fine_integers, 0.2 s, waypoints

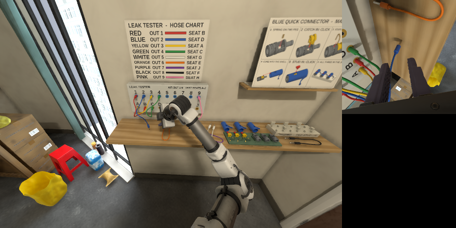R 762 24 996, 58 38 -72, -74 -12 -66, 27. Base. Camera 259 -5 1364, 84 -5 -54, -6 -100 0
76242,2441,99595,-19125,14571,-3214,2730,0,0,0

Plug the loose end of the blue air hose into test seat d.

76683,2584,96131,-16695,15937,-907,6030,16,3,0
